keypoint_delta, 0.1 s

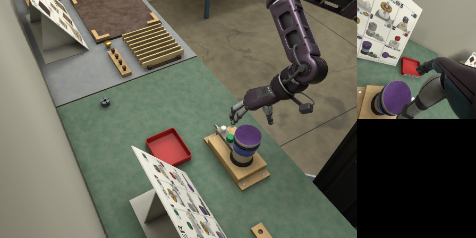R 198 639 509, 0 100 0, -100 0 6, 81, tips 13 -11 103, 20 89 104, 5 89 105, -8 34 56, -18 33 50. Base. Camera 861, 0 78 63, 100 0 0

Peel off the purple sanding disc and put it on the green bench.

R499538500502501498502501503t500500500r500500500l500500500 B500500500
